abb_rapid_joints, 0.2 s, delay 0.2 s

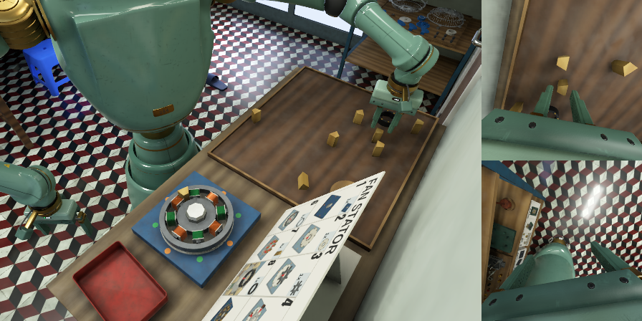R joints 70 71 -125 119 -155 54 -92, 250 -350 686, 0 0 -100, -49 -87 0, 108. L joints 64 69 -59 81 112 -106 -12, 481 508 891, -1 0 -100, -82 -58 0, 34. Torso joints 306. Base. Camera 863 -155 1491, -57 33 -75, 48 88 1
T_ROB_R: MoveAbsJ [69.9,70.6,-125.1,118.7,-155.2,54.4,-92.0], vmax, fine, tool0;
T_ROB_R: g_MoveTo 107.7;
T_ROB_L: MoveAbsJ [64.4,68.9,-59.1,80.9,112.0,-105.8,-12.2], vmax, fine, tool0;
T_ROB_L: g_MoveTo 33.8;
Set_torso [305.6];
Set_base [0.0,0.0,0.0];

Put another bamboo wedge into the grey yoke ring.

T_ROB_L: MoveAbsJ [63.4,68.9,-59.2,81.0,111.2,-104.3,-12.8], vmax, fine, tool0;
Set_base [0.1,-0.1,0.0];
